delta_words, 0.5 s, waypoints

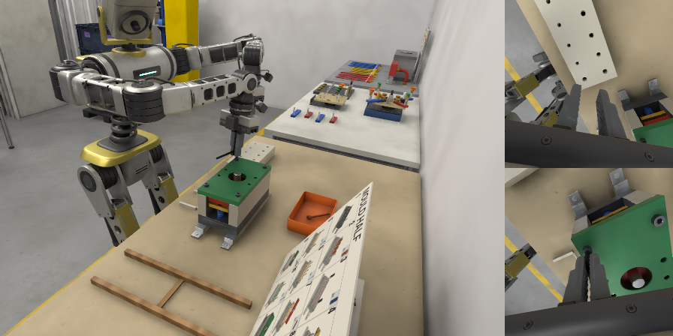R -23 425 888, -6 99 -10, 80 -1 -60, 5. L 11 384 1083, 0 100 0, 50 0 -87, 22. Base. Camera 1436, 3 47 88, 100 -6 0

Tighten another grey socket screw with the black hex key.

R left 3 near 4 ccw 1 tipright 1 open 15 L right 0 B500500500
